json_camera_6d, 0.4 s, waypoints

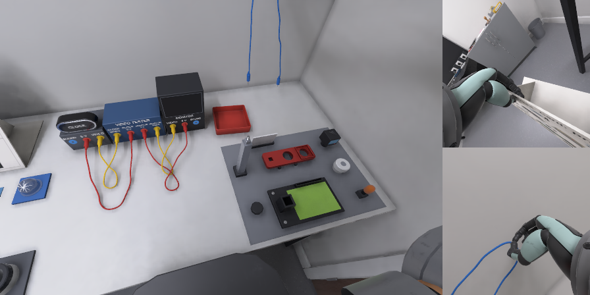R 105 -434 413, -20 -6 98, -10 -99 -8, 0, tips 15 32 91, 16 44 92, 6 37 57. L -585 656 186, -3 57 82, 97 -18 16, 0, tips -2 -44 99, 17 -34 99, 4 -49 106. Base. Head -14 46. Camera 1320, 4 -57 -82
{"right": {"position": [0.105, -0.434, 0.413], "rotation": [-0.974, 0.118, -0.193, -0.104, -0.991, -0.082], "gripper": 0.000, "thumb": [0.015, 0.032, 0.091], "index": [0.016, 0.044, 0.092], "middle": [0.006, 0.037, 0.057]}, "left": {"position": [-0.585, 0.656, 0.186], "rotation": [-0.239, -0.799, 0.551, 0.971, -0.179, 0.161], "gripper": 0.000, "thumb": [-0.002, -0.044, 0.099], "index": [0.017, -0.034, 0.099], "middle": [0.004, -0.049, 0.106]}, "base": [0.000, 0.000, 0.000], "head": [-0.250, 0.798]}

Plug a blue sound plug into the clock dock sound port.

{"right": {"position": [0.087, -0.449, 0.345], "rotation": [-0.970, 0.130, -0.206, -0.095, -0.981, -0.172], "gripper": 0.000, "thumb": [0.015, 0.035, 0.089], "index": [0.017, 0.041, 0.090], "middle": [0.006, 0.037, 0.057]}, "left": {"position": [-0.585, 0.655, 0.185], "rotation": [-0.239, -0.800, 0.551, 0.971, -0.178, 0.162], "gripper": 0.000, "thumb": [0.015, -0.065, 0.087], "index": [0.017, -0.031, 0.097], "middle": [0.004, -0.037, 0.099]}, "base": [0.000, 0.000, -0.001], "head": [-0.249, 0.798]}
